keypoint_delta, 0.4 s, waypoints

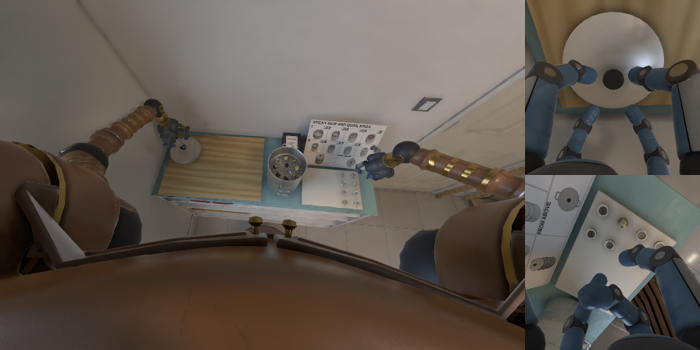R 539 837 370, 4 99 14, -34 15 -93, 96, tips 0 -141 158, 25 0 179, 0 -26 113, -25 0 179. L -521 926 627, 0 100 0, 64 0 -77, 64, tips 0 42 179, 41 0 179, 0 -41 179, -41 0 179. Base. Camera 1050, 0 92 40, 100 0 0

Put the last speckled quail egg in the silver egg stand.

R530614493504501493501499503t500500500i500500500m500500500r500500500 L500500500503500497497500504t500500500i501500500m500500500r500500501 B500500500
